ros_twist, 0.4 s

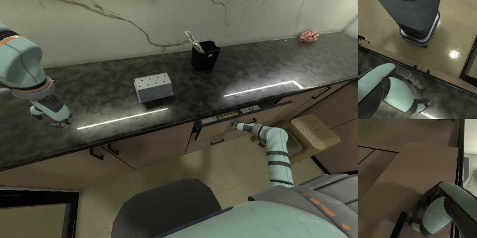R 403 -481 90, 71 -28 -64, 37 93 1, 0, tips 15 34 91, 16 42 91, 5 37 52. L 430 267 378, 22 74 -63, 24 59 77, 21, tips 13 -23 104, 17 -56 106, 3 -56 105. Base. Camera 160 -24 682, 51 -19 -84, -28 -96 5

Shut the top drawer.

right_twist: {linear: {x: 0.110, y: 0.007, z: -0.002}, angular: {x: 0.00, y: 0.00, z: 0.00}}
right_gripper: {position: 0.000}
right_thumb: {thumb_x: 0.000, thumb_y: 0.000, thumb_z: 0.000}
right_index: {index_x: 0.000, index_y: 0.000, index_z: 0.000}
right_middle: {middle_x: 0.000, middle_y: 0.000, middle_z: 0.000}
left_twist: {linear: {x: 0.000, y: 0.000, z: 0.000}, angular: {x: 0.00, y: 0.00, z: 0.00}}
left_gripper: {position: 0.021}
left_thumb: {thumb_x: 0.000, thumb_y: 0.000, thumb_z: 0.000}
left_index: {index_x: 0.000, index_y: 0.000, index_z: 0.000}
left_middle: {middle_x: 0.000, middle_y: 0.000, middle_z: 0.000}
cmd_vel: {linear: {x: 0.000, y: 0.000}, angular: {z: 0.000}}
